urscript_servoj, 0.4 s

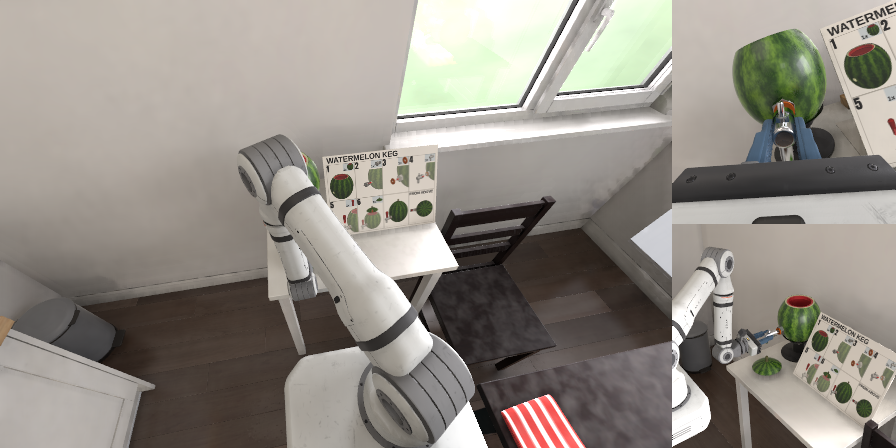R joints -29 61 129 29 -99 -161, 581 163 165, 100 0 -1, 0 -97 -24, 25. Torso joints 609. Base. Head -10 50. Camera 0 137 837, 63 -11 -77, -17 -98 0
servoj([-0.5025, 1.0710, 2.2525, 0.5108, -1.7233, -2.8080])
rq_move(197)
set_torso([0.609])
set_base([0.000, 0.000, 0.0000])
set_head([-0.1744, 0.8710])

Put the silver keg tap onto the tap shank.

servoj([-0.4975, 1.0717, 2.2458, 0.5053, -1.7200, -2.8115])
rq_move(255)
